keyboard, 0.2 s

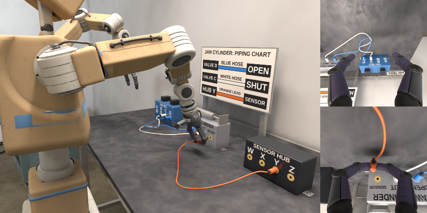R 160 382 895, 31 94 14, -43 0 90, 9, tips 0 -13 129, 0 12 130. L -141 196 1199, 19 98 10, -48 0 88, 92, tips 0 54 146, 0 -54 147. Base. Camera 426, 0 25 97, 100 -1 0

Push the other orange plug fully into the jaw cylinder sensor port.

R> d15 f1 w15 q3 x9 thumb 0 4 -2 index 0 -4 -4
